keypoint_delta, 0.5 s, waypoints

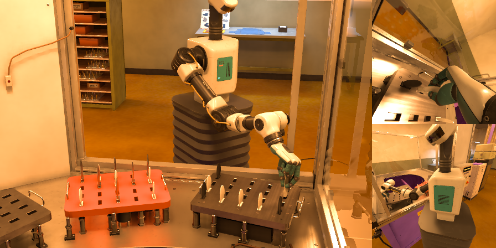R 346 732 1376, -16 94 -29, 80 -5 -59, 2, tips 14 37 124, 24 53 125, 6 55 125, -10 43 56, -22 42 51. Base. Camera 879, 0 35 94, 100 0 0

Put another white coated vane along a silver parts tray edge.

R501511497502499497495499502t502514495i498492497m500494498r500499500l500500500 B500500500
